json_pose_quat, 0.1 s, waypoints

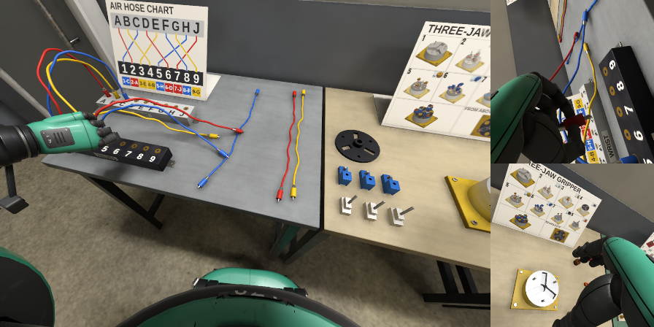R 296 -500 422, 1 0 -100, 86 -51 1, 96, tips 15 -12 123, 21 106 124, 4 106 125, -13 107 122, -28 104 102. L 422 386 134, 76 21 -62, -26 96 0, 2, tips 18 -33 107, 18 -56 109, 6 -45 63, -10 -43 56, -22 -42 51. Base. Head 5 48. Camera 127 7 473, 57 6 -82, 8 -100 -1
{"right": {"position": [0.296, -0.500, 0.422], "rotation": [0.002, 0.868, 0.497, 0.003], "gripper": 0.096, "thumb": [0.015, -0.012, 0.123], "index": [0.021, 0.106, 0.124], "middle": [0.004, 0.106, 0.125], "ring": [-0.013, 0.107, 0.122], "little": [-0.028, 0.104, 0.102]}, "left": {"position": [0.422, 0.386, 0.134], "rotation": [0.432, -0.120, 0.892, 0.057], "gripper": 0.002, "thumb": [0.018, -0.033, 0.107], "index": [0.018, -0.056, 0.109], "middle": [0.006, -0.045, 0.063], "ring": [-0.010, -0.043, 0.056], "little": [-0.022, -0.042, 0.051]}, "base": [0.000, 0.000, 0.000], "head": [0.083, 0.842]}

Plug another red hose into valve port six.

{"right": {"position": [0.296, -0.501, 0.422], "rotation": [0.003, 0.865, 0.502, 0.000]}, "left": {"position": [0.468, 0.415, 0.118], "rotation": [0.485, -0.168, 0.854, 0.091], "gripper": 0.000, "thumb": [0.020, -0.052, 0.093], "index": [0.024, -0.032, 0.090], "middle": [0.006, -0.044, 0.063], "ring": [-0.010, -0.044, 0.056], "little": [-0.021, -0.041, 0.052]}, "head": [0.083, 0.840]}
